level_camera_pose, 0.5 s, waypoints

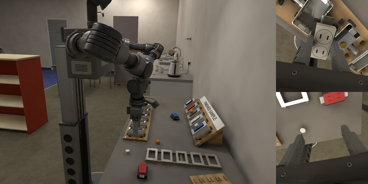R 4 413 776, 0 100 0, -13 0 -99, 70. L 29 474 1345, 4 100 0, 35 -1 -94, 32. Base. Camera 619, 1 29 96, 100 -2 0
R501603444500600500487500401070 L507619586504600500535499406032 B500500500

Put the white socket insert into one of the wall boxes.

L504621545506600499493500400021
